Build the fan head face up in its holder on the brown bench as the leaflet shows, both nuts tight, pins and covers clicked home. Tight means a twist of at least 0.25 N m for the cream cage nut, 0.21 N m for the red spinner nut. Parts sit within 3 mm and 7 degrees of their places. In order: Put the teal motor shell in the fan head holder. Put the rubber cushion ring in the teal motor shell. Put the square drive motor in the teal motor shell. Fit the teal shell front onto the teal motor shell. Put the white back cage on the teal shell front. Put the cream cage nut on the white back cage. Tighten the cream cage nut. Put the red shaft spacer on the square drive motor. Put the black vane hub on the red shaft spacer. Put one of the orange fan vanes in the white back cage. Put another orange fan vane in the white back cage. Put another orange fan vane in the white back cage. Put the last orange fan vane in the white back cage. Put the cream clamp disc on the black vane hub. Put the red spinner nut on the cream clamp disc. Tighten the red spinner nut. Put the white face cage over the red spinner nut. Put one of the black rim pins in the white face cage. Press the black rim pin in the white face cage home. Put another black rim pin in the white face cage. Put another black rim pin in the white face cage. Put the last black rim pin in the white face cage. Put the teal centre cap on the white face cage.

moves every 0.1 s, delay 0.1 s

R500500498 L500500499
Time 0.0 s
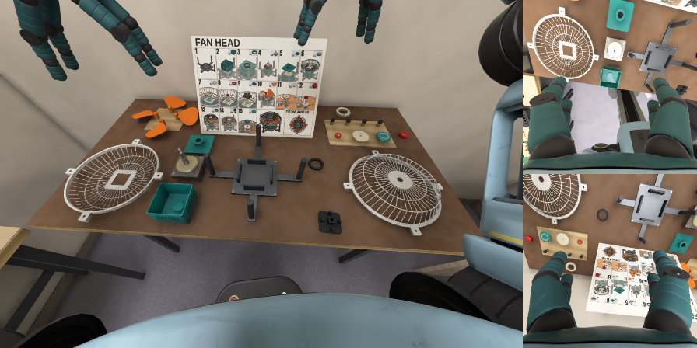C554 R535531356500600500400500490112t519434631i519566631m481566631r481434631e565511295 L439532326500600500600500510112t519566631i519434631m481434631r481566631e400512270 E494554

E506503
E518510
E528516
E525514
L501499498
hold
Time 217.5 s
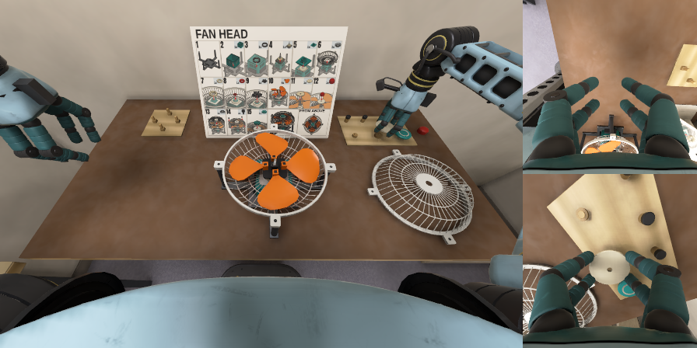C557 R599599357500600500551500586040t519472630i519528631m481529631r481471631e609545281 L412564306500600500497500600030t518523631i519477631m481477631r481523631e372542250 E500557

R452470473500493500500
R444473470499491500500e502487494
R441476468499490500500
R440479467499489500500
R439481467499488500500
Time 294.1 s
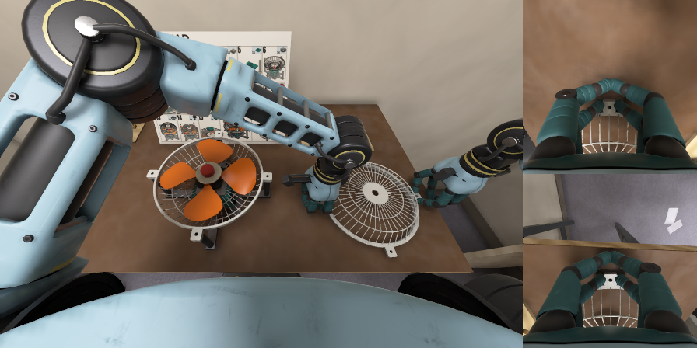C557 R610610301500600500504500400000t519497629i519506630m481515630r481486630e624562227 L532610298500600500496500600000t518506626i519497625m481485630r481514630e461525298 E500557

R499488500 L499489500
R499482498i500458461 L499483499
R498479498 L498479498
R499480499 L499480498
R499484500 L499484499
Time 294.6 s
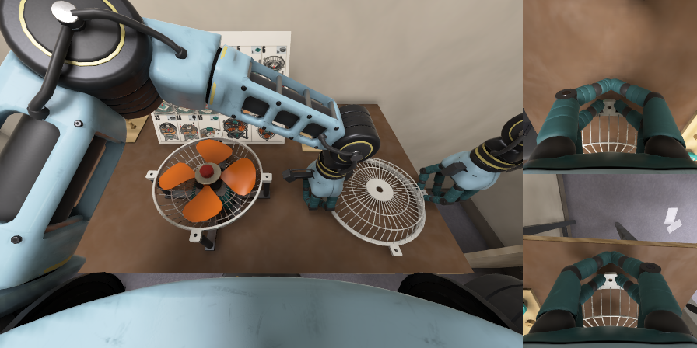C557 R609604301500600501504501400000t519497629i519505630m481515630r481486630e623562226 L532604298500600500496500600000t518506626i519497625m481485630r481514630e460523297 E500557

R500490499 L499490500
R499495499
L499498499
hold
hold
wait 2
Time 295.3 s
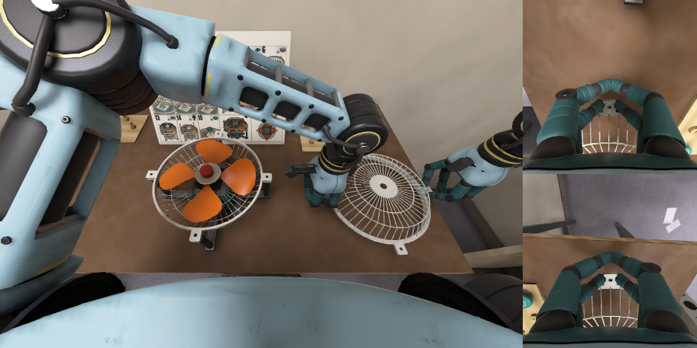C557 R609601301500600500504500400000t519497629i519505630m481515630r481486630e624561227 L532601298500600500496500600000t518506626i519497625m481485630r481514630e459521296 E500557

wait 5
R499505499 L499506499
R499512499e499504499 L499513499
R499518499e499505498 L499519499
R499519499 L499519499
R499516499 L499516499
R499511499t499527480i500458462 L499511499t500480487i500529476m500543467r500458467
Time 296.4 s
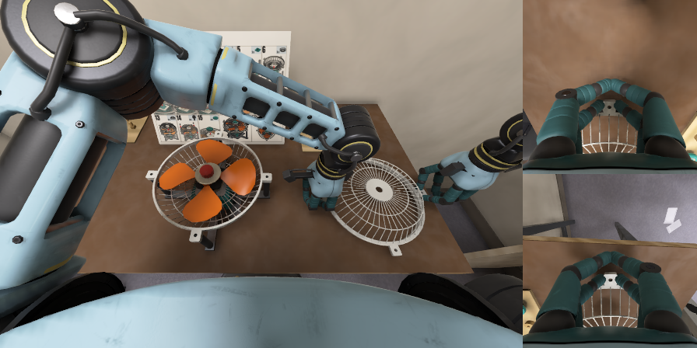C557 R609605301500600500504500400000t519497629i519505630m481515630r481486630e623562227 L532605298500600500496500600000t518506626i519497625m481485630r481514630e460524297 E500557

R499506499t499516488i500469476m500467479r500532479 L499507499t500488494i500520487m500534479r500467479
Rt500494499i500497495m500491495r500508495 Lt500507502i500496501m500510495r500492495
R499500499t500478502i500520501m500510501r500488501 Lt501520505i500477506m500490501r500512501
Rt500478503i500523502m500513501r500485501 Lt501520504i500475506m500486501r500515501
Rm500515502r500484502 Li500479504m500485501r500515501
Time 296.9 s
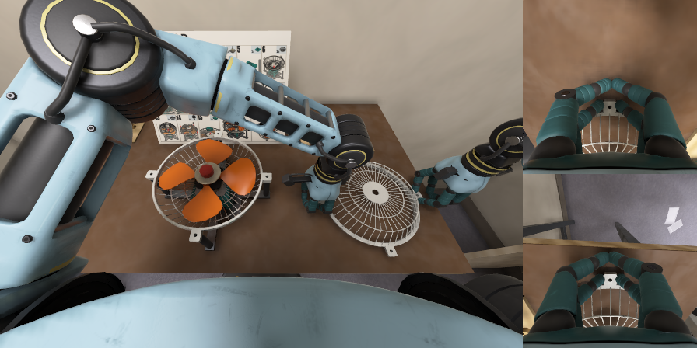C557 R609609301500600500504500400000t519493628i519505628m481516630r481485630e623562226 L532609298500600500496500600000t518509628i519496626m481484630r481515630e461525297 E500557

Rm500508501r500492501 Lm500491500r500508500
Ri500505500m500503500r500498500 Lm500497500r500502500
Rt500499500r500501500 Lm500501500
Rm500499500 L499499499
R499497499 L499497499
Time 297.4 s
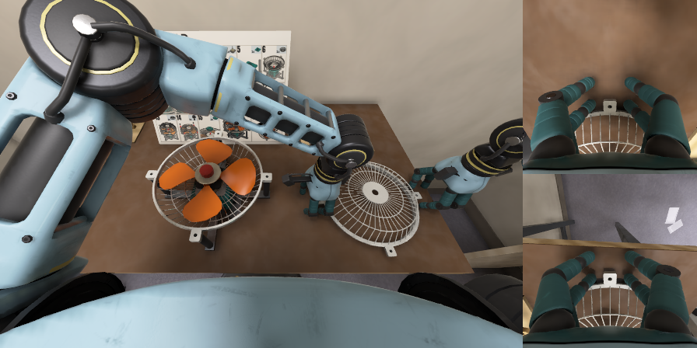C557 R609609301500600500504500400039t518472631i519528631m481529631r481471631e623562226 L532609298500600500496500600039t519527631i519472631m481471631r481529631e461525297 E500557

R499490499 L499491499
R499484499 L499484499
R499480499 L499480499
R499480499 L499480499
R499485499 L499486499
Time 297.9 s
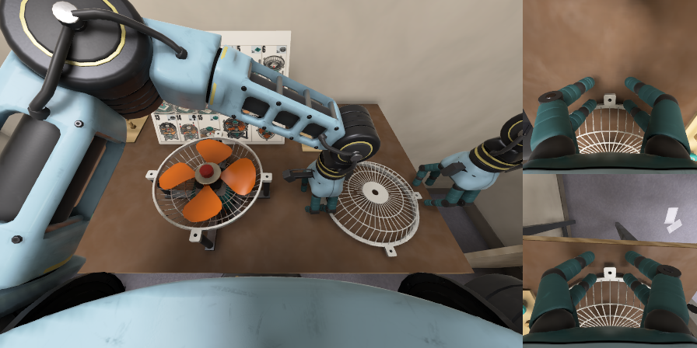C557 R609604301500600501504501400040t518472631i519528631m481528631r481472631e624562226 L532604298500600500496500600040t519527631i519472631m481472631r481528631e460523296 E500557

hold
hold
L499499499
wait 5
R500505500 L500505499
R500511500 L500511499
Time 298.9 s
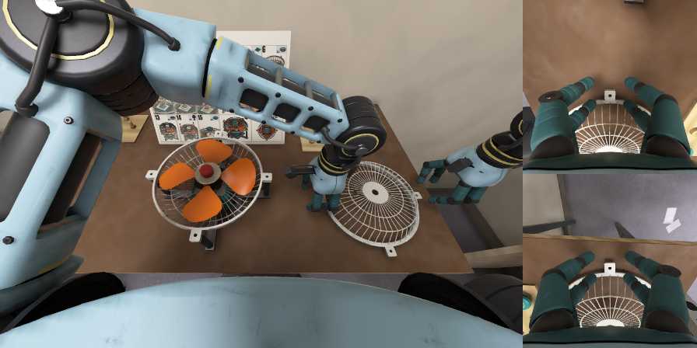C557 R609601301500600500504500400040t518472631i519528631m481528631r481472631e624561227 L532602298500600500496500600040t519527631i519472631m481472631r481528631e459522296 E500557

R500517500499500500500 L500516500
R499518499 L500518500
R499516499e499505500 L499517499
R499513499t500506500i500494500m500494500r500506500e499505499 L499514499t500494500i500506500m500506500r500494500
R499508499t500512500i500488500m500488500r500512500 L499509499t500488500i500512500m500512500r500488500
